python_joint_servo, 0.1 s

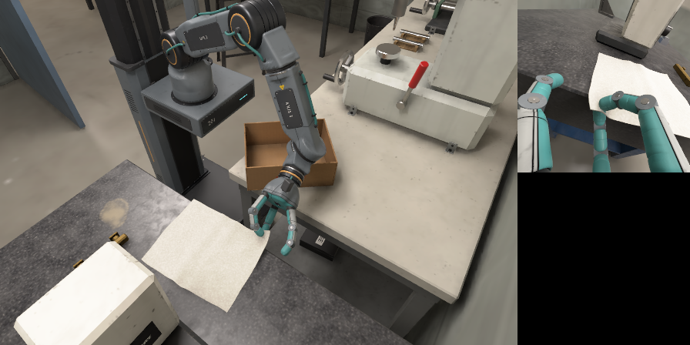R joints 11 58 95 -118 76 -128, 603 -339 108, 10 -94 -34, -98 -3 -19, 42, tips 0 -72 147, 7 -3 132, -6 -3 131. Torso joints 496. Camera 866 -655 771, -43 53 -73, 80 60 -3
arm.servo_j([0.198, 1.013, 1.657, -2.052, 1.329, -2.235])
arm.gripper.move(0.042)
arm.move_thumb(0.000, -0.072, 0.147)
arm.move_index(0.007, -0.003, 0.132)
arm.move_middle(-0.006, -0.003, 0.131)
torso.move(0.496)

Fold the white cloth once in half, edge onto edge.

arm.servo_j([0.199, 1.010, 1.658, -2.050, 1.328, -2.137])
arm.move_index(-0.006, -0.003, 0.123)
arm.move_middle(0.008, -0.004, 0.122)
